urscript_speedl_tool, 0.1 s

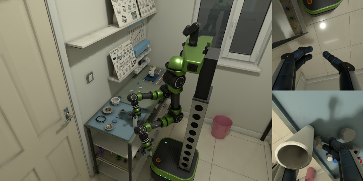R 3 1155 1221, -3 100 5, -62 -6 78, 22, tips 0 -20 145, 12 19 147, -12 19 147. L 80 1217 894, 0 100 0, 68 0 -73, 26, tips 0 22 146, 12 -21 146, -12 -21 146. Base. Camera 1980, 0 56 83, 100 0 0

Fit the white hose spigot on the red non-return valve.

speedl(in_tool([0.000, 0.000, 0.000, 0.00, 0.00, 0.00]), a=5) # right
rq_move(211) # right
set_thumb([0.000, 0.000, 0.000]) # right
set_index([0.000, 0.000, 0.000]) # right
set_middle([0.000, 0.000, 0.000]) # right
speedl(in_tool([0.000, 0.000, 0.000, 0.00, 0.00, 0.00]), a=5) # left
rq_move(202) # left
set_thumb([0.000, 0.000, 0.000]) # left
set_index([0.000, 0.000, 0.000]) # left
set_middle([0.000, 0.000, 0.000]) # left
set_base([0.000, 0.000, 0.00])
